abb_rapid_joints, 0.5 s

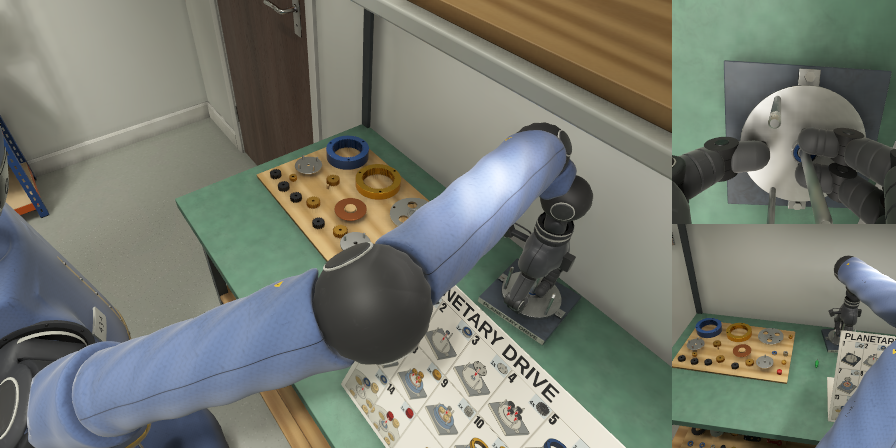R joints 131 30 -140 74 -74 40 110, 902 -406 35, 2 0 -100, 97 26 2, 21, tips 0 -23 159, 15 20 159, -15 20 159. Torso joints 341. Base. Camera 293 -747 844, 34 62 -71, 87 -49 -2
MoveAbsJ [131.5,30.3,-140.3,74.4,-73.9,39.6,109.5], vmax, fine, tool0;
g_MoveTo 20.5;
Set_thumb [0.0,-22.9,158.8];
Set_index [15.2,20.1,158.9];
Set_middle [-15.2,20.2,158.8];
Set_torso [340.8];
Set_base [0.0,0.0,0.0];

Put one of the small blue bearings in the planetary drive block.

MoveAbsJ [130.0,30.4,-140.3,74.6,-73.4,38.9,109.7], vmax, fine, tool0;
g_MoveTo 28.0;
Set_thumb [0.0,-22.7,158.7];
Set_index [15.2,26.6,164.5];
Set_middle [-15.2,26.8,164.6];
Set_torso [339.3];
Set_base [0.0,0.1,0.0];
